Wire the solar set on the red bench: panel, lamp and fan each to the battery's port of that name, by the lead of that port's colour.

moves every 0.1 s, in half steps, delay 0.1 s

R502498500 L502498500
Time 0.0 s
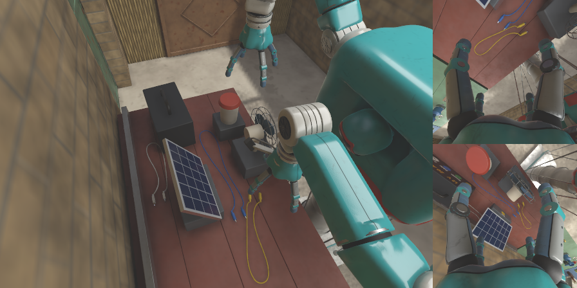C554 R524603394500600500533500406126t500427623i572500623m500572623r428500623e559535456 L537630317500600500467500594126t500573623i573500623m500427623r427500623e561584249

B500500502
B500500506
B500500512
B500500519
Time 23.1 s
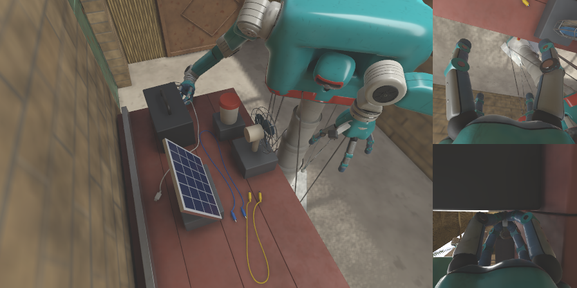C554 R457700463485503401569572492008t500490622i511500622m500512623r489500623e512646498 L583631344500600500402500522126t500573623i573500623m500427623r427500623e653583328

R496494498t500501500i499500500m500499500r501500500
R498494500t500499500i501500500m500501500r499500500
R500494500t500497500i503500500m500503500r497500500
R502496500t500497499i503500499m500503499r496500499
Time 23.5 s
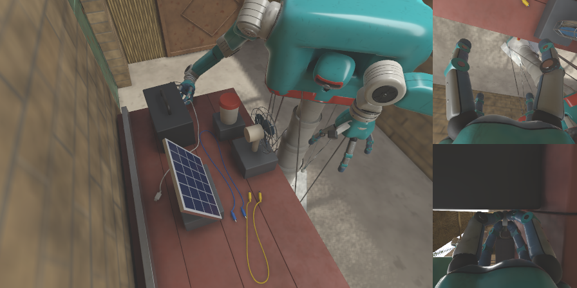C554 R457700463484503401569572491013t500487623i513500623m500514623r487500623e513646498 L583631344500600500402500522126t500573623i573500623m500427623r427500623e653583328

R502496500t500492500i508500500m500508500r491500500
R504494504502500502500t500490500i511500500m500510500r490500500
R505492512510500501500i512500500m500508500r492500500
R507490520526502502500t500497500i511500500m500503500r497500500
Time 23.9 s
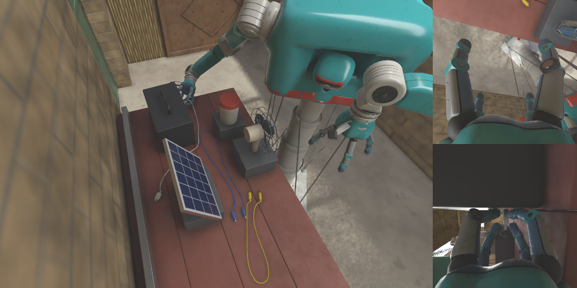C554 R458700464484506401569572494031t500478623i520500622m500522623r478500623e515645500 L583631344500600500402500522126t500573623i573500623m500427623r427500623e653583328

R510486523542500505500i508500501
R514484523557500506500i501500501
R511484521565500508500i497500501
R509488515563500506500e537418550
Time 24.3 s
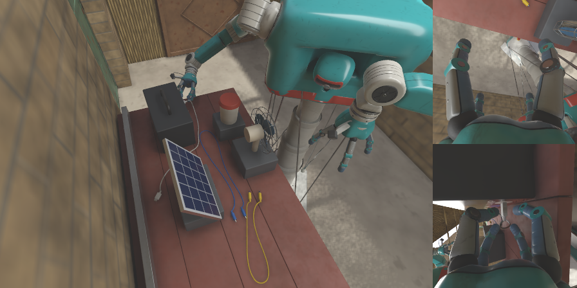C554 R460698469483543411566572522031t500478623i526500623m500523623r478500623e525629514 L583631344500600500402500522126t500573623i573500623m500427623r427500623e653583328

R507490510555500506500i497500500e546460523
R505490508551500507500i498500500e556498502
R505490508553500506500e554512492
R507492510559500506500e543510491
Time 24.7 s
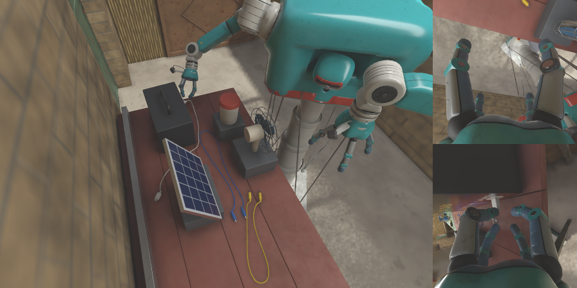C554 R462698471481574435562560550031t500478623i523500623m500522623r478500623e536625516 L583631344500600500402500522126t500573623i573500623m500427623r427500623e653584328

R505490518553502506500t500492500i507500500m500507500r492500500e536508492
R507482540530502504500t500484500i516500500m500516500r484500500e534508492
R512476555t500477500i523500500m500523500r477500500e534506492
R514476559t500475500i526500500m500526500r474500500e532504492
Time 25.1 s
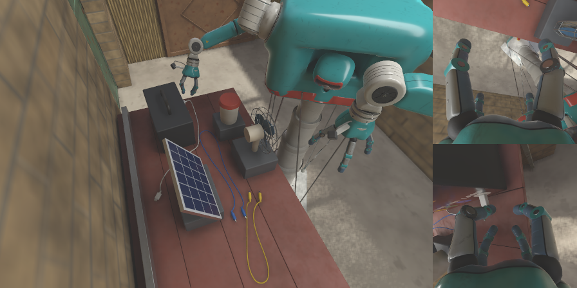C554 R463695479477587455561548563057t500464623i535500624m500535623r465500623e544626514 L583631344500600500402500522126t500573623i573500623m500427623r427500623e653584328

R514472553e528504492
R513460539e526504492
R512458525t500497500e522502493
R507476512e512500495
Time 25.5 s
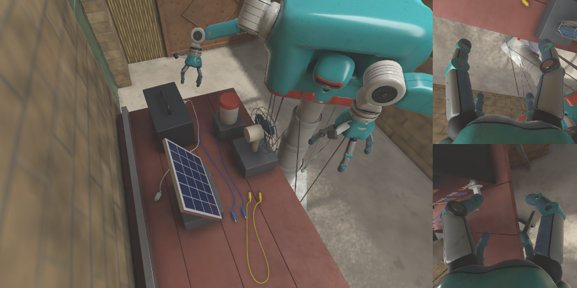C554 R466688488478587455561548563093t500447623i553500623m500553623r447500623e549627513 L583630344500600500402500522126t500573623i573500623m500427623r427500623e653584328

hold
R500498500
hold
R498488498e498504500
R489466491e496514494
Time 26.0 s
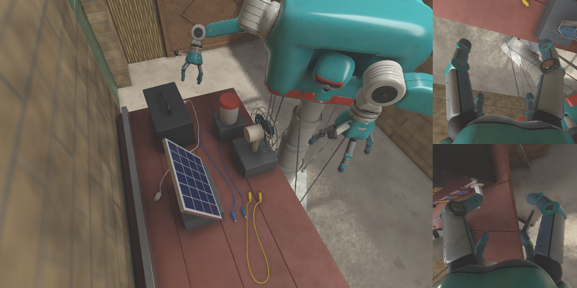C554 R466687488478587455561548563093t500446623i553500623m500553623r447500623e549627512 L583631344500600500402500522126t500573623i573500623m500427623r427500623e653584328

R478442477e487528487
R465420460500496504500e469542482
R456406447502492506500t500509500i494500500m500493500r507500500e448552477
R456404441503490508500t500515500i489500500m500487500r512500500e432556475
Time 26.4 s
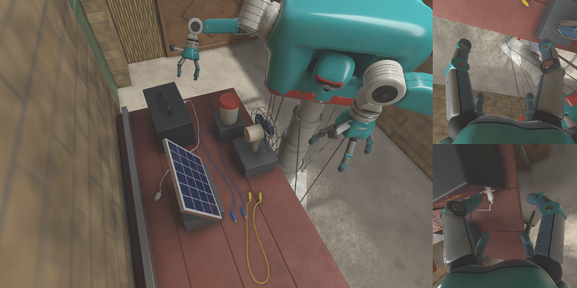C554 R461673482477586455559549564093t500447623i553500623m500553623r447500623e543636509 L583631344500600500402500522126t500573623i573500623m500427623r427500623e653584328

R456404437503492510500t500513500i489500500r512500500e423534485
R455406431505494512500t500507500i489500500m500488500r512500500e420504501
R459408425505492512500t500506500i488500500m500488500r512500500e415484512
R462412418505492514500t500511500i488500500m500488500r512500500e410478510
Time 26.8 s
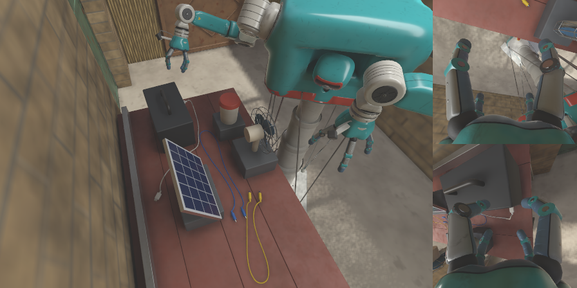C554 R451653468473586457551551569066t500460623i541500623m500540623r460500623e526638508 L583630344500600500402500522126t500573623i573500623m500427623r427500623e653584328

R464416414505492514500t500512500i488500500m500488500r512500500e406474504
R468422412507492514500t500512500i488500500m500490500r511500500e401470495
R472426406507492516500t500507498i488500497m500489497r511500497e395466487
R475434397507490516500t500502500i498500500m500499500r502500500e393456483
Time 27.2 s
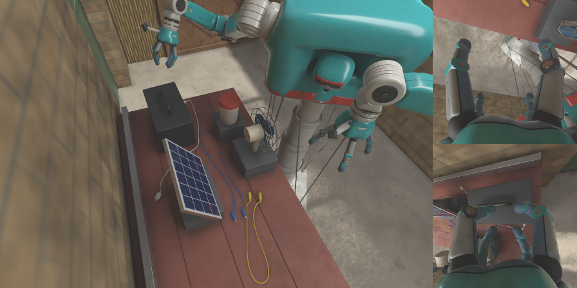C554 R443635449467585459541552575040t500474623i528500624m500527623r473500623e503631507 L583630344500600500402500522126t500573623i573500623m500427623r427500623e653584328

R477444395507488516500t500506498i491500497m500492497r508500497e394446477
R480452389507486516500t500516494i479500490m500480491r520500491
R484468387507484514500t500502500i497500500m500498500r502500500
R488484385507482512500t500495502i506500503m500506503r494500503
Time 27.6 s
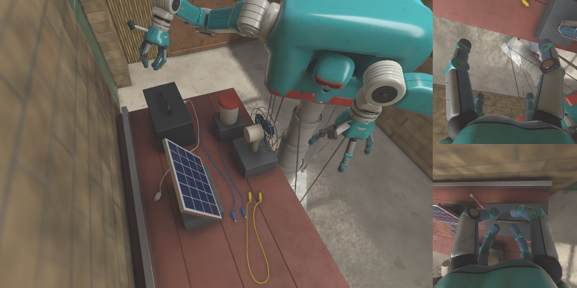C554 R439625425461583461528551581016t500484620i513500618m500514618r486500618e481620499 L583631344500600500402500522126t500573623i573500623m500427623r427500623e653584328

R492500382505478512500t500491504
R496520384503474508500m500507503
R500538388502472506500
R503552396500472504500
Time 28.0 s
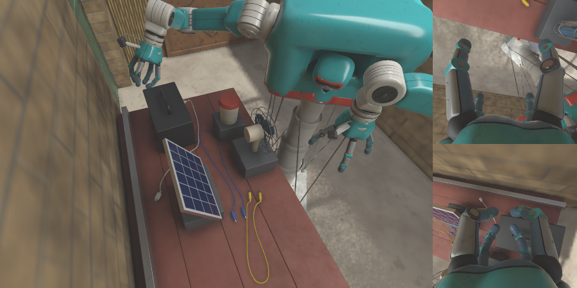C554 R437627399462582457510549586033t500477623i523500623m500523623r477500623e466614485 L583631344500600500402500522126t500573623i573500623m500427623r427500623e653584328

R505564403498472502500
R506576409498470500500
R504582418498470500500
R501584428496474500500
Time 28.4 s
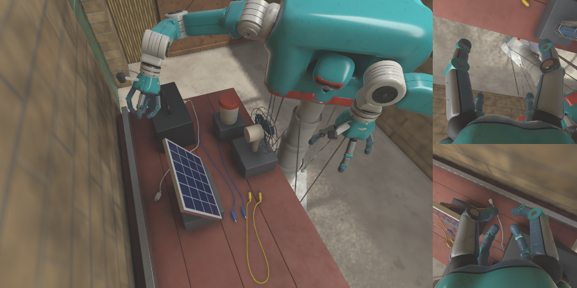C554 R438642378471582451491549587034t500476623i524500623m500524623r476500623e460615473 L583631344500600500402500522126t500573623i573500623m500427623r427500623e653584328

R502578440496478500500
R503570454496480500500
R503570460496482498500
R503586454496482498500
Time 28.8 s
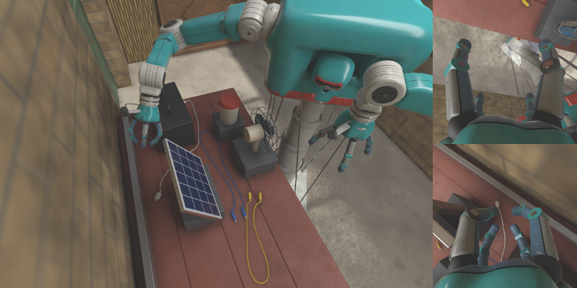C554 R439659365479581445477551583034t500476623i524500623m500524623r476500623e460622466 L583631344500600500402500522126t500573623i573500623m500427623r427500623e653584328

R502598448494480500500
R503606450494478502500
R501602456496480504500
R500584466496484504500
